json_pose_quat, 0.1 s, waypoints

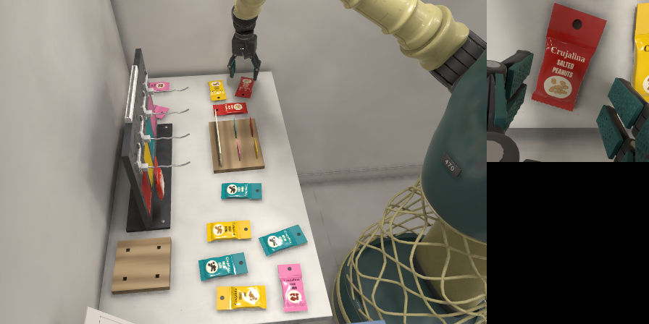R 486 -725 68, 0 0 -100, 89 -46 0, 74. Base. Camera 836 439 951, -19 -63 -75, -96 28 0
{"arm": {"position": [0.486, -0.725, 0.068], "rotation": [0.002, -0.855, -0.518, 0.000], "gripper": 0.074}, "base": [0.000, 0.000, 0.000]}

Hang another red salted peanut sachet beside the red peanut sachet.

{"arm": {"position": [0.481, -0.722, 0.037], "rotation": [0.000, -0.857, -0.515, -0.005], "gripper": 0.073}}
